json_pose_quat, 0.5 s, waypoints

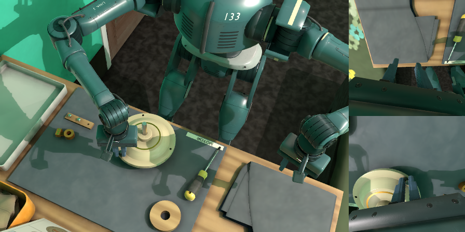R 495 -111 75, 0 0 -100, 42 -91 0, 10. L 401 363 191, 0 0 -100, -26 -97 0, 40. Base. Camera 938 228 1104, -51 -20 -83, -42 91 4
{"right": {"position": [0.495, -0.111, 0.075], "rotation": [0.001, -0.977, -0.214, -0.001], "gripper": 0.010}, "left": {"position": [0.401, 0.363, 0.191], "rotation": [0.001, 0.992, -0.129, 0.000], "gripper": 0.040}, "base": [0.000, 0.000, 0.000]}

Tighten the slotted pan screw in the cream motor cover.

{"right": {"position": [0.494, -0.117, 0.074], "rotation": [-0.001, -0.935, 0.354, -0.002], "gripper": 0.007}}
